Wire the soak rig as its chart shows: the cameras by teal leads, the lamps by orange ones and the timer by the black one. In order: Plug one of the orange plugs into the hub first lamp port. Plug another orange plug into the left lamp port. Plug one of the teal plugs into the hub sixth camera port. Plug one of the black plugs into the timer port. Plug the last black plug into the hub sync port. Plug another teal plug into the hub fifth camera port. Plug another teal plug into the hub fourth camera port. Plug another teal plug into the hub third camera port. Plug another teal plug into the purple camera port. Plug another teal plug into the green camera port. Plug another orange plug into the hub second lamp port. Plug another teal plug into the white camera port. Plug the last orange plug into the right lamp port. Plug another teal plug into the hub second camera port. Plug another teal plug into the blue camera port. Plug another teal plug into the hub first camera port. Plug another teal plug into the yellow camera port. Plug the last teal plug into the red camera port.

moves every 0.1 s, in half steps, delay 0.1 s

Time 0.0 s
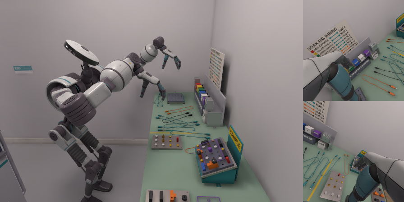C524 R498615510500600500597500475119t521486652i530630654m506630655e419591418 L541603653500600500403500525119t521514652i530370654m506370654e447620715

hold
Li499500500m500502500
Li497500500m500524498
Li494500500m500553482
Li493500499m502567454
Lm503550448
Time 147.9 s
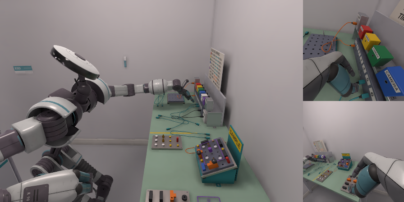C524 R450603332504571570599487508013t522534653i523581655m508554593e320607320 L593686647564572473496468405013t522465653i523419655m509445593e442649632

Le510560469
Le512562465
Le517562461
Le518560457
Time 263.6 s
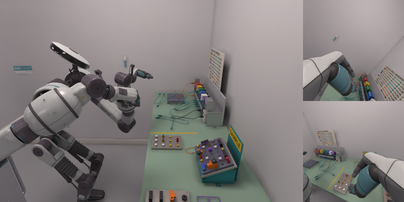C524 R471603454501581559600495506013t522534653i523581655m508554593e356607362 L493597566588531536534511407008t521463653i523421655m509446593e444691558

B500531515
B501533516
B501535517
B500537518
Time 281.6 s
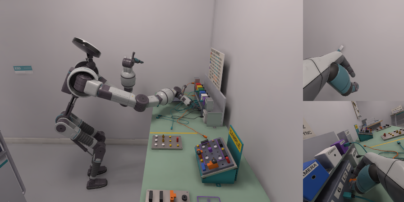C524 R599692624581558493491500400000t523545653i524572655m509556578e473658582 L468597703573531561561511421008t521463653i523421655m509446593e423691680

hold
hold
R503502500t501509498i501490497
R502500499t500501500i500499500
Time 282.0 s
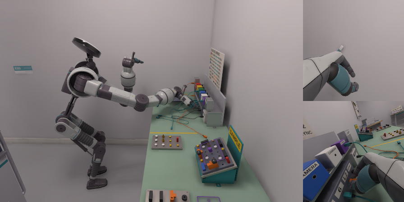C524 R600692624581558493491500400000t523546653i524573655m509556578e473658582 L468597703573531561561511421008t521463653i523421655m509446593e423691680

R500500497t500499500i500500499
Ri500501500
R500502500t500499500
R498502501i500501500
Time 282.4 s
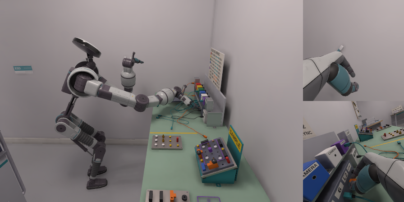C524 R600692623581558493491500400001t523543653i524575655m509556578e473658582 L468597703573531561561511421008t521463653i523421655m509446593e423691680

R482504500t501497500i500503500
R467506499t499502500i500499500m500498515e494512468
R467508499t499505500i500499500
R480504499i500499500
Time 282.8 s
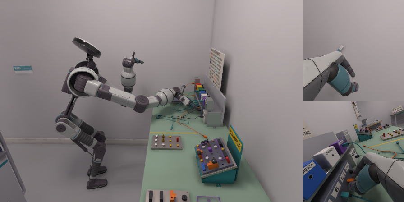C524 R596693624581558493492500400003t523542653i524577655m509555581e472660579 L468597703573531561561511421008t521463653i523421655m509446593e423691680

R490504501500500500500t499505500
Rt499501499i500498499m500501500
Rt500504498i501493498m500500498
Rt501508497i502490497m500499496
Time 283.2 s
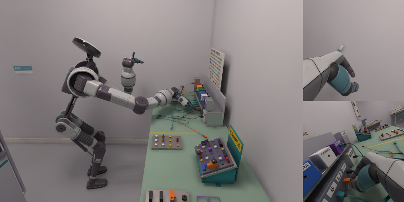C524 R593693624581558493492500400000t521547654i524575655m509554593e471661576 L468597703573531561561511421008t521463653i523421655m509446593e423691680

Rt501509497i501490497m500499496
Rt501507498i501493498m500500496
Rm500500496
R503500500t501507498m500500496
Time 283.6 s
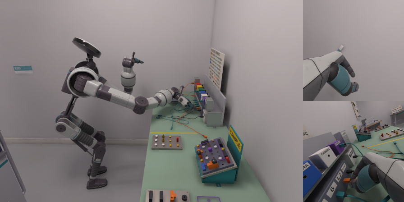C524 R593693623581558493492500400000t522548653i524571654m509554588e471661576 L468597703573531561561511421008t521463653i523421655m509446593e423691680

R507500502m500500496
R511500504t501508498i501493498m500500496
R515500502i501492498m500500496
R518502503m500500496
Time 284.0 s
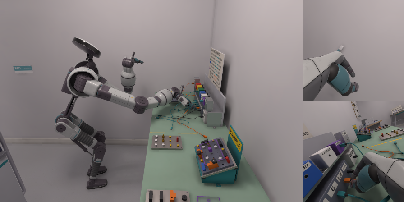C524 R594693624581558493492500400000t520549652i524571654m509554583e471661577 L468597703573531561561511421008t521463653i523421655m509446593e423691680

R520502501t502508497m500501497
R517502501
R516502500
Rm500501499
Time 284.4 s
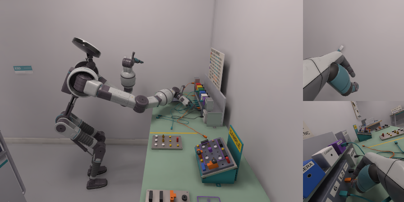C524 R596693624581558493491500400000t520550652i524572655m509555580e472660580 L468597703573531561561511421008t521463653i523421655m509446593e423691680

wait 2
R506502500t502506498i501492497m500500501
R502500499t502499500i500498499m500498504
Rt502491501i500505500m500497508
Rt501488501i499507500m500499512
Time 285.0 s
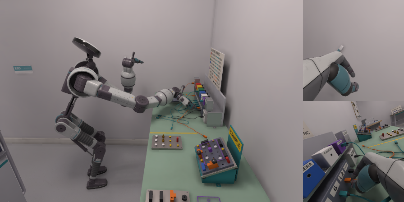C524 R596693624581558493491500400000t520549652i524572654m509555580e472660579 L468597703573531561561511421008t521463653i523421655m509446593e424691680

R503500500t501489501i499508501
Rt500494501m500502505
Rt500498500i499501500m500501502
Ri500499500
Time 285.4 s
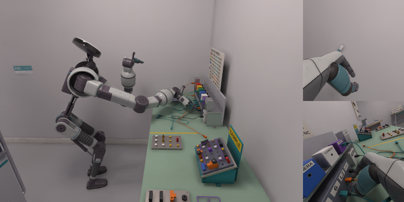C524 R596693624581558493492500400009t521537653i523580655m509554592e472660579 L468597703573531561561511421008t521463653i523421655m509446593e424691680

Ri500499500
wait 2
R493492501 L499498493502504506500t500503500i500497500
R484482500 L498494486505508514500
R474470501 L497492476507512523500t500502500i500498500
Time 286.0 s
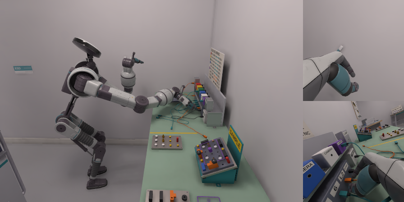C524 R595692624581558493492500400009t521537653i523579655m509554592e472660579 L468597702573532560559514420010t521464653i523420655m509446593e424691680

R467460499500498500500e501492465 L496492469510514526500
R456446501498488501500e498490438 L497496463512514529500
R445430498497478503500e494488412 L498500462514512531500
R432420496494472505500e490486397 L498504462515512529500
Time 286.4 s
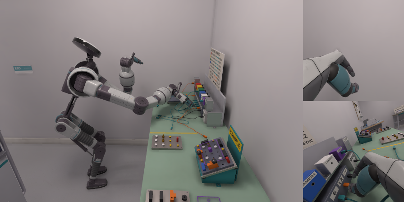C524 R588683624581558497497499400009t521537653i523579655m509554592e472659571 L468596696571543556547529417012t521465653i523419655m509446593e425690677

R427414493494468505500e487478394 L500508463515514529500
R424414495494464505500e484472394 L502518472517514528500e492510512
R424412495493462504500e481466397 L504526480518514527500e488516532
R424416495493460504500e478464402 L507536496521516524500e481526557
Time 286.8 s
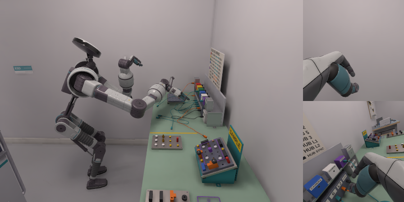C524 R573666623579560513520495402009t521537653i523579655m509554592e469655550 L468599689567550555532547418012t521465653i523419655m509446593e424690676

R424418495493458504500e475462405 L511542512523518523500e474530576
R424422495493458504500e472460408 L514550525523518520500e464536596
R427424495491458502500e469458413 L515550532522518518500e447546576
R428428494491458502500e466460416 L514540531518516514500e446546550
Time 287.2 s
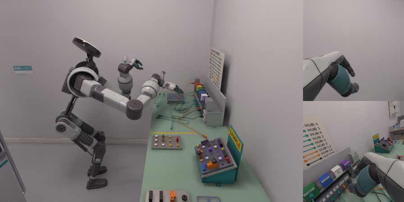C524 R557650623572563530546490412009t521537653i523579655m509554592e465648531 L470608691565552556514564424012t521465653i523419655m509446593e419696691

R427430493490458501500e463458418 L509524522515514508500
R427434490492458499500e458458419 L504510510508508503500
R428434491493458501500e455456422
R428432491493458501500e452454425 L500500500500500500500
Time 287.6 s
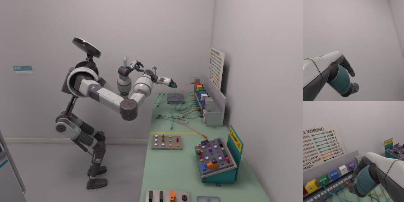C524 R542636622562565544568484429009t521537653i523579655m509554592e458640514 L472612695566551555504570429012t521465653i523419655m509446593e411702699

R425432491493458501500e448448423
R421430489492456499500
R420424488492456499500 L500500500
R419422486494458500500
